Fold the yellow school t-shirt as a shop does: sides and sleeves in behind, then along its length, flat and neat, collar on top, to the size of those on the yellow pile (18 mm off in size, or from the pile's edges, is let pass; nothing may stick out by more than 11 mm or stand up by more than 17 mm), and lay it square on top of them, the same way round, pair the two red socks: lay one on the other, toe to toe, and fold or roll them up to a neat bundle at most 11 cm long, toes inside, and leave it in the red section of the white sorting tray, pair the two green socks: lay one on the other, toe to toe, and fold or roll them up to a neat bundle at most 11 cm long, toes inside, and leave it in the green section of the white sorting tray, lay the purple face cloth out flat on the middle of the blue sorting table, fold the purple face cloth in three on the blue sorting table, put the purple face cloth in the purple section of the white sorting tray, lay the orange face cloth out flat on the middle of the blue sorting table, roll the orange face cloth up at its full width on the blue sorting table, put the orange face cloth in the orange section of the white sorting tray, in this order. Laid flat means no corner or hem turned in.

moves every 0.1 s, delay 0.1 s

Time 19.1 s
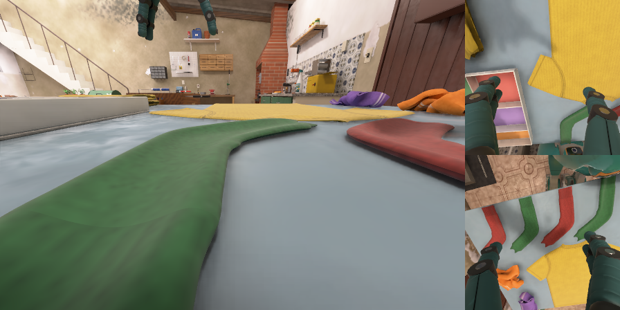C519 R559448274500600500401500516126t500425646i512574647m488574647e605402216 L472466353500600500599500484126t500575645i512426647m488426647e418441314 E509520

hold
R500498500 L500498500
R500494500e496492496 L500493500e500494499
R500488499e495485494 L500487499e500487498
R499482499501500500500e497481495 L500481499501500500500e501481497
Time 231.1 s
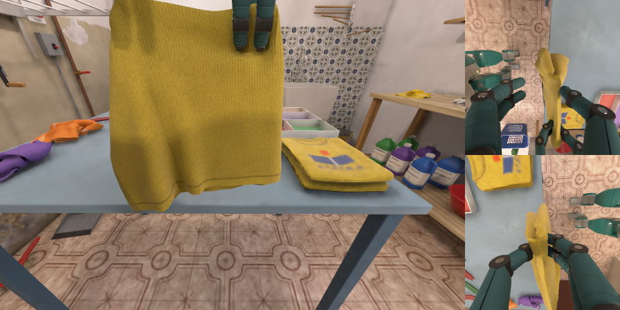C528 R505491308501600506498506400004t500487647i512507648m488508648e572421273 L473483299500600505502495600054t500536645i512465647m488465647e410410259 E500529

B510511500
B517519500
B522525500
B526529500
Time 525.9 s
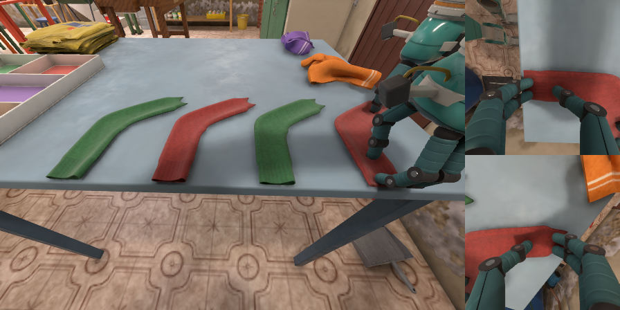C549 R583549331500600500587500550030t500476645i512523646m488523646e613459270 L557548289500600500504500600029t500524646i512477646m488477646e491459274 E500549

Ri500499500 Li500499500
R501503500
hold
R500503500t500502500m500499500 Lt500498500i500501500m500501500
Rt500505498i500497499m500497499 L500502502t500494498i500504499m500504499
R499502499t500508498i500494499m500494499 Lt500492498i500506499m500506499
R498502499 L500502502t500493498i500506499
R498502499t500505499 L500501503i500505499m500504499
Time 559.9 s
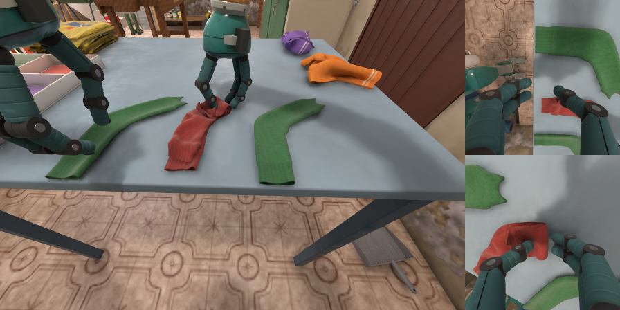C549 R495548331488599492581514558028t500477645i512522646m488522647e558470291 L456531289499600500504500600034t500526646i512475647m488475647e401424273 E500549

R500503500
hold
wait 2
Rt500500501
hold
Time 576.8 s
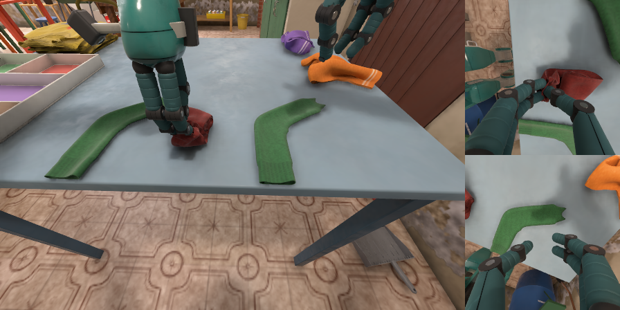C549 R540519322500600500587500549030t500476645i512523647m488523646e599445279 L480538301499599487504513599000t500509645i512498647m488496646e422438287 E500549

R500500500 L501498511495500500500
L501499511496500500500
L500500510496500501500
L500500510495500501500
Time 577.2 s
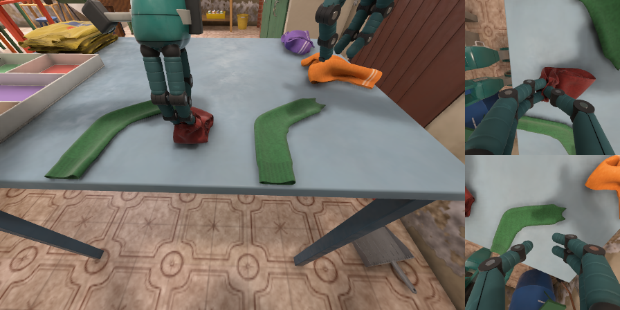C549 R540519322500600500587500549030t500476645i512523647m488523646e599445279 L480537306499598480504520598000t500509645i512498647m488496646e424442289 E500549

L500501511495500500500
L500502511495500500500
L500503511495500500500
L501504511495500500500
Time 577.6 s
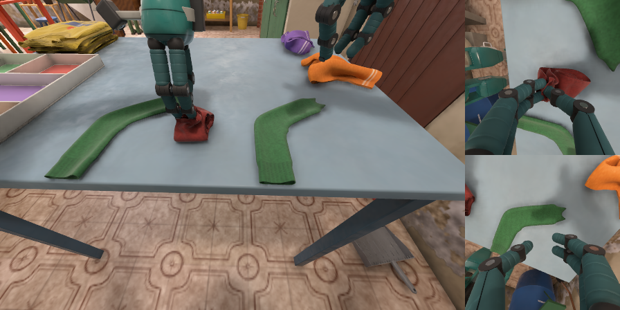C549 R540519322500600500587500549030t500476645i512523647m488523646e599445279 L481538310499596473504527596000t500509645i512498647m488496646e427447290 E500549

L501505509495500500500
L502504507496500500500
L501504505497500500500
L500503504
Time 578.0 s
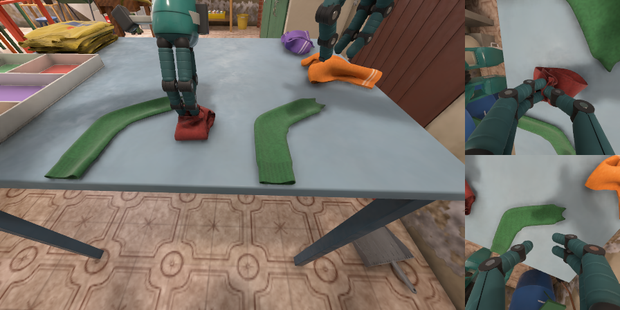C549 R540519322500600500587500549030t500476645i512523647m488523646e599445279 L481539313499594466504534594000t500509645i512498647m488496646e430451291 E500549

hold
hold
hold
hold
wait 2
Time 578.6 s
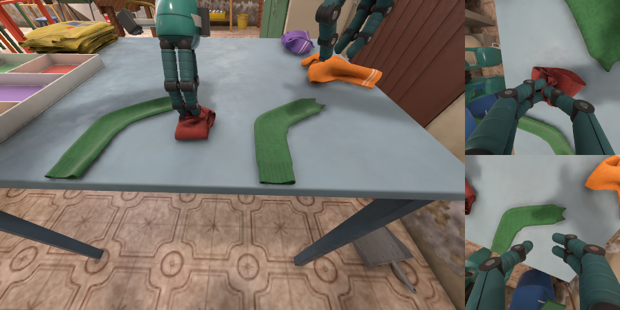C549 R540519322500600500587500549030t500476645i512523647m488523646e599445279 L481540314499594466504534594000t500509645i512498647m488496646e430452291 E500549

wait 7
L500502505
L500503509500499501500
L501503508
L501503506502500500500
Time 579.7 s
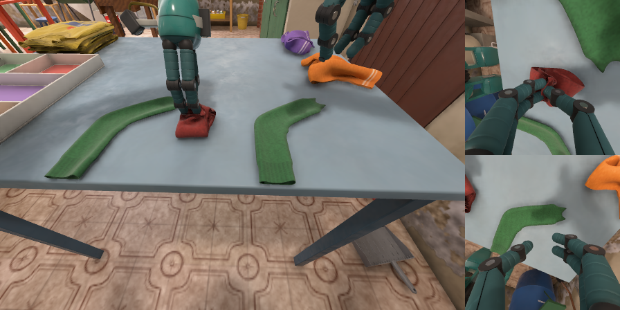C549 R540519322500600500587500549030t500476645i512523647m488523646e599445279 L481541317498594466503534594000t500509645i512498647m488496646e432453291 E500549

L501503504504500500500
L500503504505500500500i500507497m500505498
L500503504507500500500t500495498i500503498m500502499
L500502504509500499500t500499499i500497499m500497499
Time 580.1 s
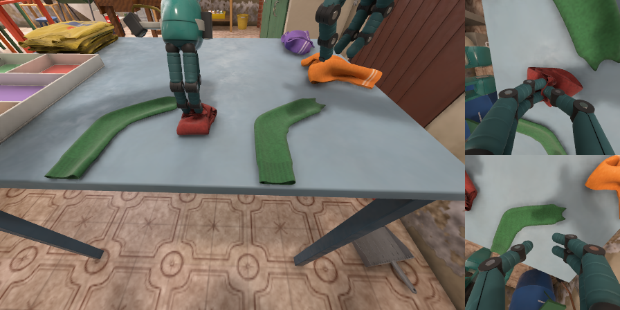C549 R540519322500600500587500549030t500476645i512523647m488523646e599445279 L481542319498596473503527596000t500509645i512497647m488496646e432452291 E500549

L500501504510500499500t500507500i500487499m500488500
L500501503511500500500t500503501i500492500m500493501e496485498
L500500503511500500500t500510501i500486501m500487501e497484498
L500499503511500499500t500505501i500494501m500495501
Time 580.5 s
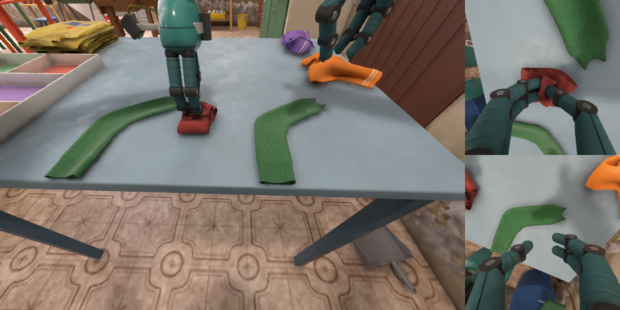C549 R540519322500600500587500549030t500476645i512523647m488523646e599445279 L481542321499599488504512599009t500514645i512487646m488487647e429446290 E500549

L500499504511500499500t500509500i500492500m500492500
L500499504510500500500t500504500i500497500m500497500
L500500505509500500500t500505500i500495500m500495500
L501500506508500500500
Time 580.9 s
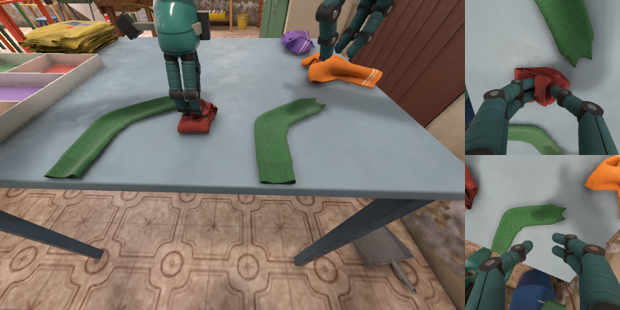C549 R540519322500600500587500549030t500476645i512523647m488523646e599445279 L481542323500600503504497600024t500521646i512480647m488480647e428442290 E500549

L501500506506500500500
L501500506504500500500
L500500507
L499499507
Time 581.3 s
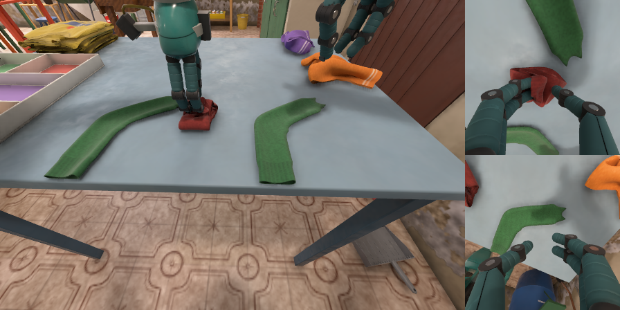C549 R540519322500600500587500549030t500476645i512523647m488523646e599445279 L482542326500600510503490599028t500523646i512478647m488478647e429441289 E500549

L500497505
L501495504t500501500i500499500m500499500
L501493504499500500500
L500491502498500500500t500503500i500497500m500497500
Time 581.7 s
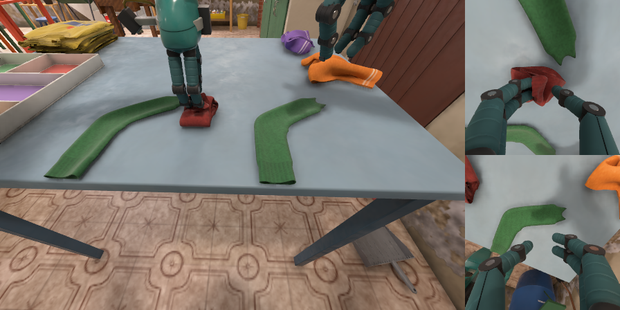C549 R540519322500600500587500549030t500476645i512523647m488523646e599445279 L482540328500600509504491600029t500524646i512477647m488477647e429440289 E500549

L500488500496500500500t500503500i500497500m500497500
L500486498495500500500t500503500i500497500m500497500
L499486493495500500500t500506500i500494500m500494500
L500488489495500500500
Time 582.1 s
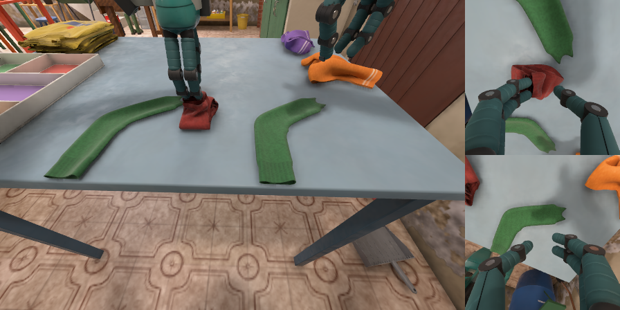C549 R540519322500600500587500549030t500476645i512523647m488523646e599445279 L482534326500600503503497600037t500528646i512473647m488474647e428439289 E500549

L500493492
L500498497
hold
hold
L500501500499500500500t500503500i500497500m500497500
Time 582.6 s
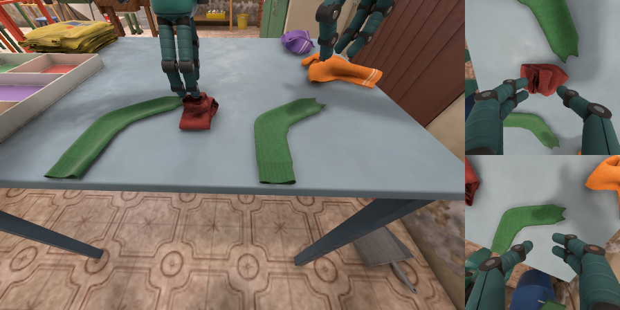C549 R540519322500600500587500549030t500476645i512523647m488523646e599445279 L482533324500600500504500600044t500531646i512470647m488470647e427438288 E500549

L499503499
L499505498499500500500
L499507497498500500500
L500508498
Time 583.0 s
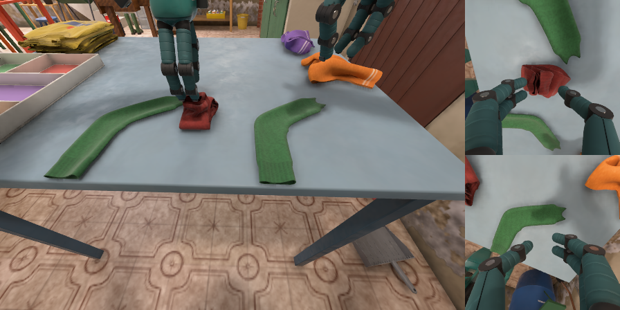C549 R540519322500600500587500549030t500476645i512523647m488523646e599445279 L481534323500600498503502600050t500534646i512467647m488467647e427439289 E500549

L500507499499500500500
L500506500499500500500
L500506500
L500506500
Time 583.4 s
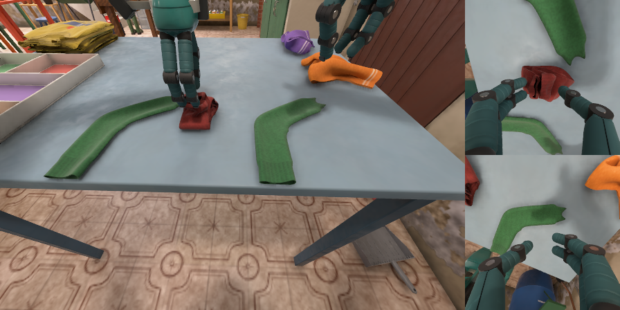C549 R540519322500600500587500549030t500476645i512523647m488523646e599445279 L481537323500600496504504600050t500534646i512467647m488467647e428442289 E500549

L499506500
L499504500
L500503501
hold
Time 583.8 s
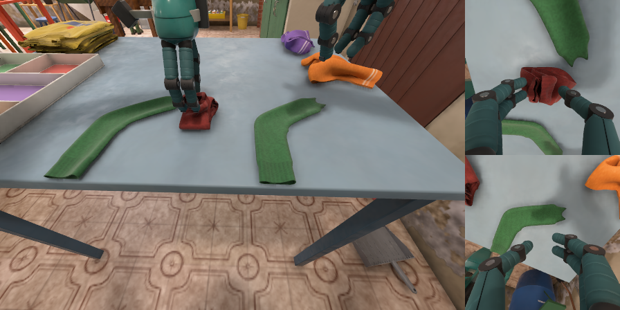C549 R540519322500600500587500549030t500476645i512523647m488523646e599445279 L481539323500600496503504600050t500534646i512467647m488467647e428443290 E500549

hold
hold
L500499501t500497499i500502499m500502499
L500500502t500495499i500504499m500504499
L500500503t500499500i500501500m500501500
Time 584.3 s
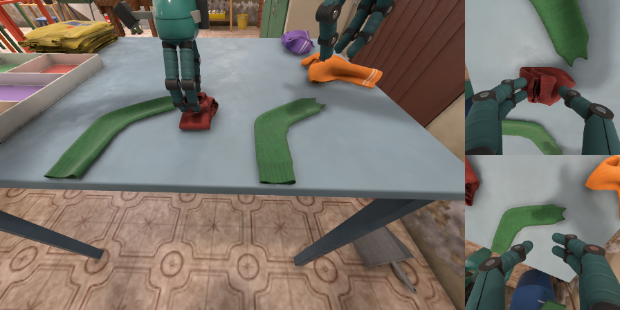C549 R540519322500600500587500549030t500476645i512523647m488523646e599445279 L481539324500600496503504600046t500532645i512469646m488469646e428443290 E500549

L500501503t500497500i500503500m500503500
L500500503m500503500
L500500502t500495500i500505500m500505500
L500500502t500496500i500505500m500505500
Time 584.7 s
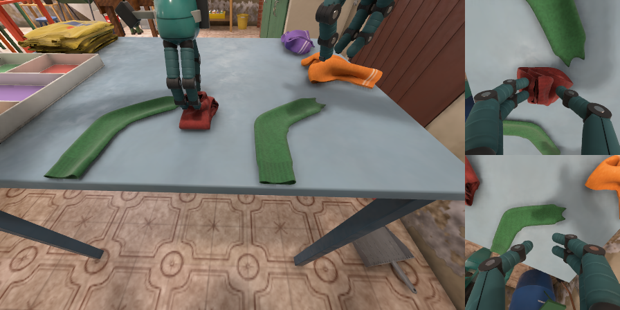C549 R540519322500600500587500549030t500476645i512523647m488523646e599445279 L481539325500600496503504600040t500529645i512472646m488472646e428444290 E500549

L501500502t500496500m500505500
L501500503t500496500i500504500m500505500
L500500503t500496500i500504500m500505500
L500501503t500496500i500504500m500505500
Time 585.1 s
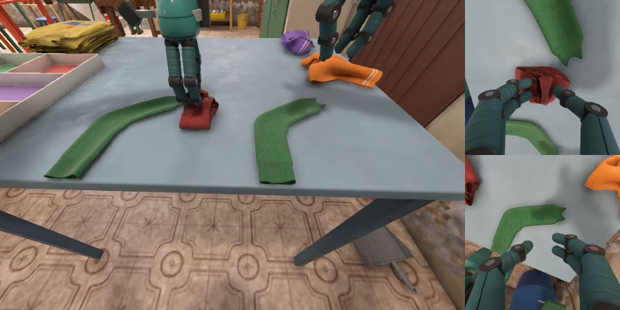C549 R540519322500600500587500549030t500476645i512523647m488523646e599445279 L481539326500600496504504600029t500524645i512477646m488478646e429444290 E500549

L500500503t500496500i500504500m500505500
L500500503t500496500i500504500m500505500
L500500503t500496500i500504500m500505500
L500500502t500496500i500504500m500505500
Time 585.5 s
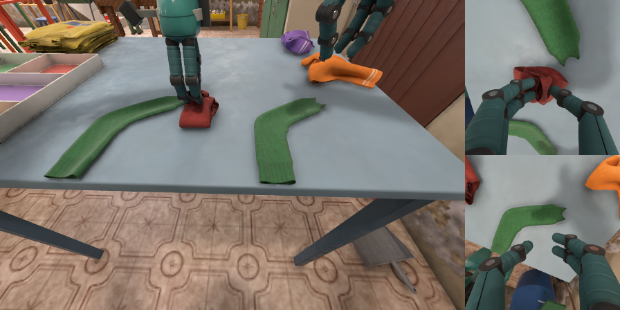C549 R540519322500600500587500549030t500476645i512523647m488523646e599445279 L481539327500600496503504600021t500519645i512481646m488483647e429445290 E500549

L500500503t500496500i500504500m500505500
L500500503t500496500i500504500m500505500
L500500503t500496500i500504500m500505500
Lt500496500i500504500m500505500
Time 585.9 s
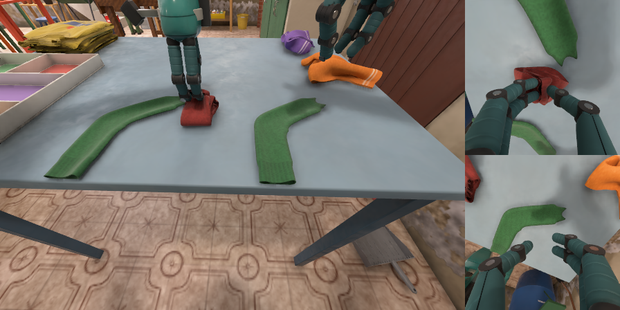C549 R540519322500600500587500549030t500476645i512523647m488523646e599445279 L481539329500600496503504600010t500514645i512486646m488489647e430445290 E500549

L499500502t500496500i500504500m500505500
Lt500496500i500505500m500505500
Lt500496500i500505500m500505500
Lt500496500i500505500m500506500
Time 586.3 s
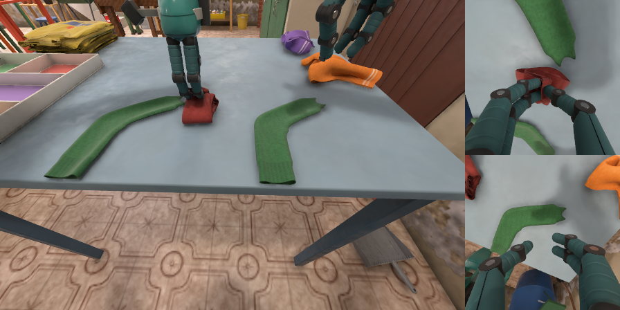C549 R540519322500600500587500549030t500476645i512523647m488523646e599445279 L481539329500600496503504600000t500509645i512491647m488494647e430446290 E500549

Lt500496500i500505500m500506499
Lt500495500i500505500m500505499
Li500505500
Lt500498500i500506500
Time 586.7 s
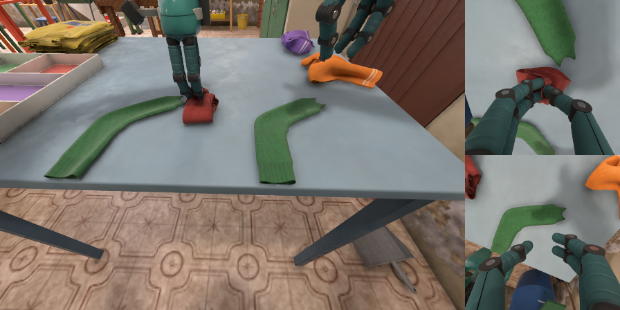C549 R540519322500600500587500549030t500476645i512523647m488523646e599445279 L481539329500600496503504600000t500508647i512495647m488496648e430445290 E500549

Lt500495497i500504498m500506497
Lt500491496i500506497m500509497
hold
Lm500508497
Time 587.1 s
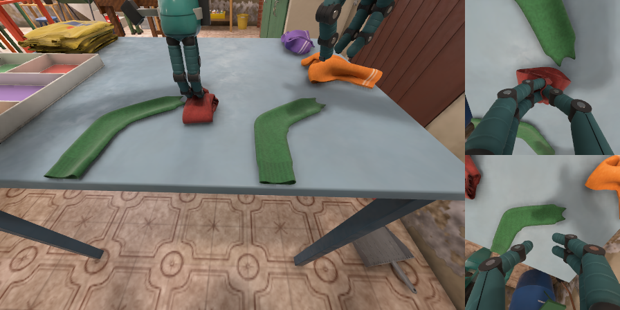C549 R540519322500600500587500549030t500476645i512523647m488523646e599445279 L481539329500600496503504600000t500507646i512496647m488497648e430445290 E500549

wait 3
L500501503498500501500
L500501505495500501500t500493497i500504498m500505497
L501501505493500500500t500499498i500498499m500498498
L501501505493501500500t500500499m500497498
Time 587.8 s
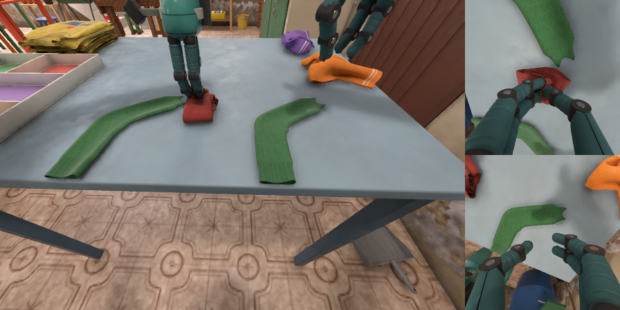C549 R540519322500600500587500549030t500476645i512523647m488523646e599445279 L481540330499600493503507600000t500507646i512495647m488497648e431447291 E500549

L500502506493501500500t500509499i500490499m500488499
L500502506492500500500t500505500i500495500m500494500
L501503505491500500500t500511500i500489500m500488500
L501503505491500500500t500504500i500496500m500496500
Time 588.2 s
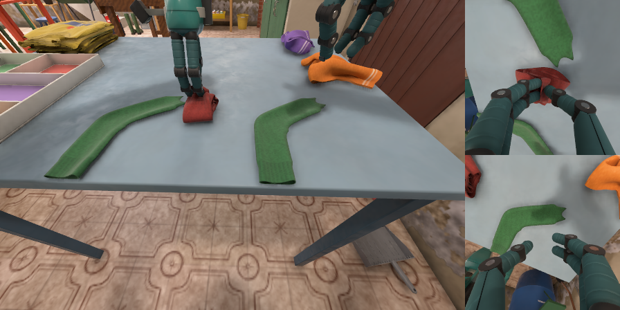C549 R540519322500600500587500549030t500476645i512523647m488523646e599445279 L481540332499598480504520598007t500513645i512489646m488488647e438455292 E500549

L501503505493500501500t500508500i500492500m500492500
L501503504494500501500t500504500i500496500m500496500
L501503503495500500500t500506500i500494500m500494500
L500503503495500500500t500501500i500498500m500498500
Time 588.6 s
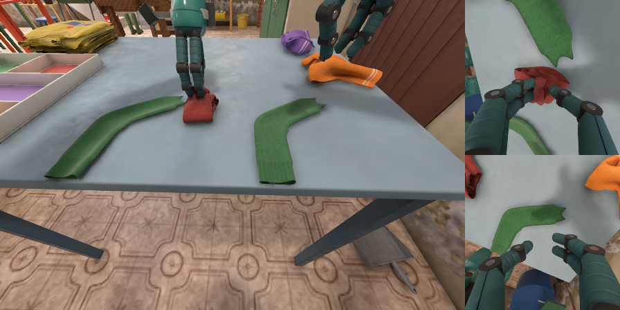C549 R540519322500600500587500549030t500476645i512523647m488523646e599445279 L482542334498595470504531595022t500521645i512481646m488481646e446462292 E500549

L499502503
L500503503500500500500t500497500i500503500m500503500
L500502503502500500500i500502500m500502500
L499502503t500495499i500504499m500504499
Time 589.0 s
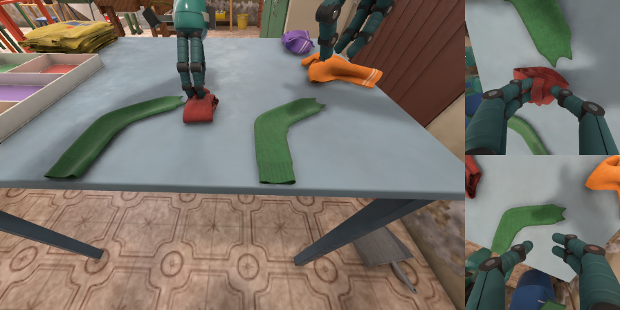C549 R540519322500600500587500549030t500476645i512523647m488523646e599445279 L482542335499594467504533594023t500520645i512481646m488480647e449465291 E500549

L499502504t500495499i500504499m500504499
L500502503501500500500i500504499m500504499
L500501502t500497499m500504499
L500501502501500500500i500503499
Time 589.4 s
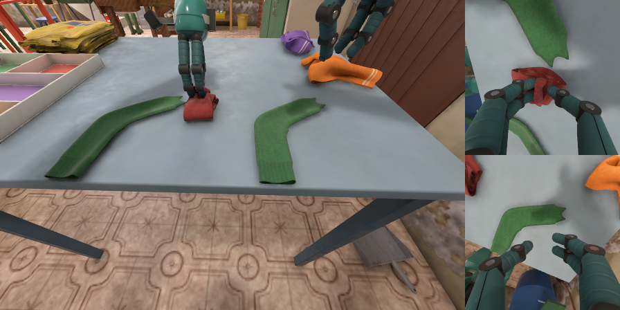C549 R540519322500600500587500549030t500476645i512523647m488523646e599445279 L482543336499595468504532595014t500516644i512484646m488484646e450466291 E500549

L500501501501500500500t500498500i500503500m500503500
L501501501502500500500i500502500
hold
L500499500502500500500t500498500i500502500m500503500
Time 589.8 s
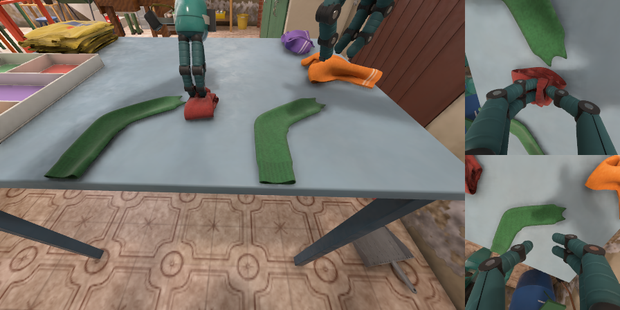C549 R540519322500600500587500549030t500476645i512523647m488523646e599445279 L482543337499595470504530595011t500514644i512486645m488486646e449466291 E500549

L500496500503500500500
L500493500503500500500t500498499i500503499
L500493500504500500500i500502500
L500493499504500500500t500499500i500501500
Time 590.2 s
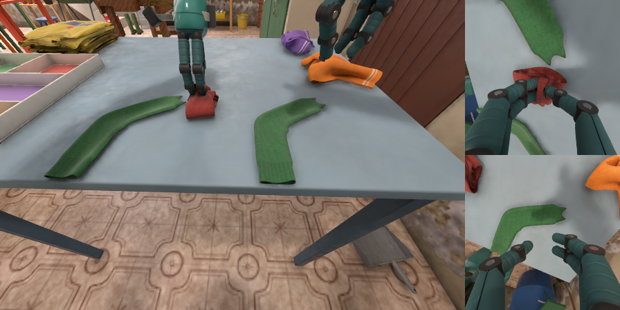C549 R540519322500600500587500549030t500476645i512523647m488523646e599445279 L482542337499597474504526596007t500512644i512488645m488488646e445461292 E500549

L500493498505500500500t500503501i500498501m500498500
L500494496506500499500t500505502i500495501m500496501
L500494495506500499500t500515502i500485501m500485501
L500494495506500500500t500506501i500494501m500494501
